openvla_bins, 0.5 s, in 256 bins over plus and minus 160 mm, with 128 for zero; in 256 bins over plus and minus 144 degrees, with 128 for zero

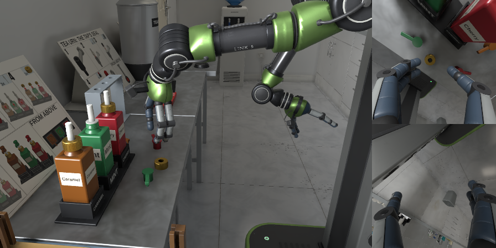R 470 16 1132, 67 64 36, -62 22 75, 126, tips 0 -75 146, 12 74 147, -12 74 147. L -76 17 781, -10 91 41, -47 -40 78, 52, tips 0 35 145, 12 -34 147, -12 -34 146. Base. Camera 1217, -2 -91 -41

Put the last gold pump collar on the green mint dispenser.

128 128 128 128 128 128 255 128 128 128 128 128 128 128 128 128 131 146 136 128 115 118 104 128 128 128 128 128 128 128 128 128 128 128 128
